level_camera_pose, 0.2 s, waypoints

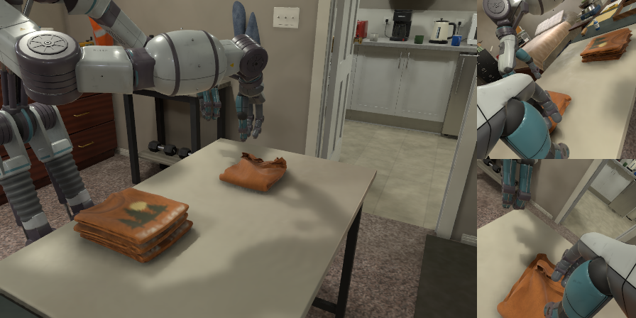R 32 362 1063, -6 99 -11, 36 13 92, 37, tips 22 29 153, 30 87 154, 6 87 155. L -101 367 1273, 4 98 -18, -37 18 91, 37, tips 22 -29 153, 30 -87 155, 6 -86 155. Base. Camera 515, 1 39 92, 100 -1 0
R508590516494599489536513592037t500500500i500500500m500500500 L475592568504598482463518591037t500500500i500500500m500500500 B500500500

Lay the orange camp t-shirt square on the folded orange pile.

R510591512495599491532510594037i500499500 L475592564507598484450517585037t499500500
